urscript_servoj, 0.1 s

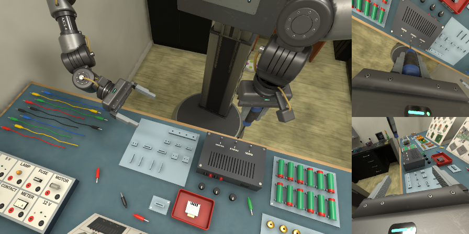R joints 80 39 -121 91 10 40 -114, 513 -86 167, -11 96 -25, 99 12 0, 110. L joints 118 33 -116 130 -67 11 31, 418 224 240, 0 0 -100, 45 -89 0, 29. Torso joints 780. Base. Camera 777 200 719, -45 -28 -85, -50 86 -2
servoj([1.4021, 0.6890, -2.1089, 1.5946, 0.1668, 0.7025, -1.9962]) # right
rq_move(1) # right
servoj([2.0508, 0.5719, -2.0315, 2.2750, -1.1739, 0.1866, 0.5482]) # left
rq_move(187) # left
set_torso([0.780])
set_base([0.000, 0.000, 0.0000])

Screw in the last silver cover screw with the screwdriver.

servoj([2.0350, 0.5089, -2.0062, 2.2455, -1.1700, 0.1949, 0.7111]) # left
rq_move(255) # left
set_base([0.000, 0.000, -0.0001])
